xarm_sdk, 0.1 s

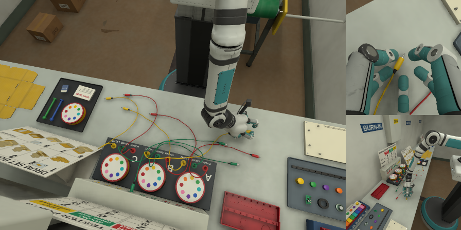R 490 332 51, -21 68 -70, 97 8 -21, 37, tips 0 -26 147, 25 -8 147, 15 21 147, -15 22 147, -25 -8 146. Base. Camera 808 116 819, -37 -15 -92, -24 97 -6
arm.set_servo_cartesian([490.2, 332.5, 51.5, -163.1, -42.5, 83.2])
arm.set_gripper_position(197)
arm.move_thumb(0.0, -26.0, 146.7)
arm.move_index(25.1, -8.5, 146.5)
arm.move_middle(15.5, 21.4, 146.6)
arm.move_ring(-15.5, 21.6, 146.6)
arm.move_little(-25.1, -7.8, 146.3)
base.move(0.0, 0.0, 0.0)

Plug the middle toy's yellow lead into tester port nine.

arm.set_servo_cartesian([490.5, 334.8, 49.7, -163.1, -42.5, 82.7])
arm.move_thumb(0.0, -26.7, 146.4)
arm.move_index(25.5, -8.7, 146.9)
arm.move_middle(15.7, 21.5, 146.9)
arm.move_ring(-15.9, 21.9, 146.8)
arm.move_little(-25.0, -7.7, 146.3)
